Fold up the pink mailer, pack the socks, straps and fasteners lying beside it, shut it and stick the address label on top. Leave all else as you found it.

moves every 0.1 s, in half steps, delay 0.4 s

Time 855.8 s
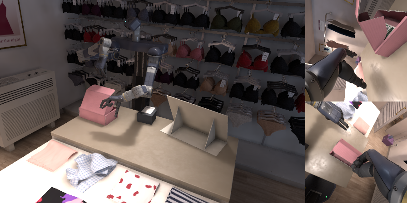C524 R421623634514594531459534415000t515545624i524550625m505550625r490540562l479540556e368602684 L440663564456583466585527455096t515512623i523398625m506394625r490460566l479461560e500652637

R501506502t503521490i496488495m500490494l500501498 L490504505
R506520502498500501500t503526487i495486494m499488493r500501499e494492506 L471516514501502498500
R508532502495500503500r500501499l500501499e488484513 L450530527499504496500
R507534504495500503500t502520491i498488495m497491495r499501499e488486513 L433540536499506496500
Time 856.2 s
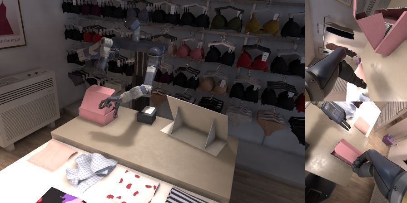C524 R422623634514594532459534416000t515545624i524550625m505550625r490540559l479540553e369599683 L439663564455582465584526452096t515512623i524397625m506394625r490460566l479461560e500650636

R507536504495500503500t502520491m497492496r499502500e491490510 L420546543501506496500
R508536502495500503500t502520492i501490496l500500501e490484512 L416552543501506496500
R508536502496500501500t502521491i499488495m498491495r500501501e493490508 L425552540499506496500
R508536502494500500500t503523489i498487494m499490494e494504505 L449550537499504498500
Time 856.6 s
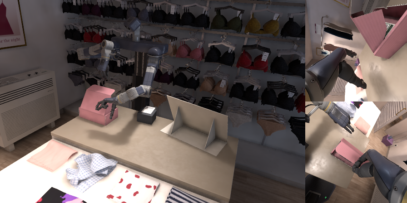C524 R423628634512595530459532415000t515543624i519550625m508549624r490541557l478542551e368598684 L431668567456583466583524450096t515512623i524397625m506394625r490460566l479461560e497651637

R508536502493500502500t502521490i497488495m499491495e496516501 L471544533500502500500
R508532502495500503500t502518492i496491496 L488536532
R507534504494500505500m498492496l501499500 L497524524
R506538508488500507500t502521490i496488495m500491495 L500512513
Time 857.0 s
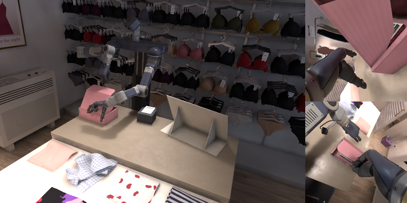C524 R425636634511596527458529414000t515545624i524550626m506549624r490543558l478542552e366595686 L414679575457585469582522447096t515512623i524396625m506394625r490460566l479461560e490653641

R507542512483500507500t503522489i495487494r500500499l501500500
R506540514483500507500t502518491i495488495
R508540515483500509500t502515493i496489496m500495497e498512499
R508540515480500511500t502516492i497488495m500494497e501508498 L501500502500500500500
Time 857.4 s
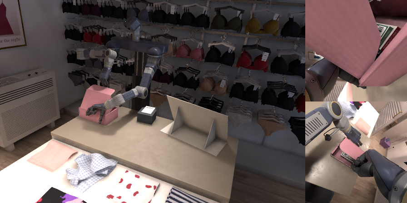C524 R426644634508597522458523412000t516547623i525551626m504547624r490543558l478541552e366598686 L411687581457585469581522446096t515512623i524396625m506394625r490460566l479461560e489657646

R508542515478500510500t501513493i496489495m500496497e506508495
R505546512476500511500t501507497i497494497m501499499r500500501l500499501
R503544505478500510500t502518491i495489495m500494496
R499540498481500509500t503524488i495485493m500490494r500500499l501500500e507536492 Lt499500500
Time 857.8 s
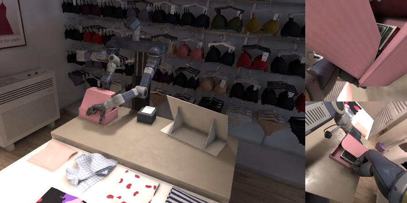C524 R427653636503599510457510410000t516549623i525551626m505546623r490543557l479541552e365602687 L411687581457585469581522446096t515512623i524396625m506394625r490460566l479461560e489657646

R495536490483500507500t503523488l500501499
R493532483486500506500m501491495
R491526476488500507500t503520489i496485493m500492495l500501499
R489524474492500506500t503519490m500492496 Lt501500500
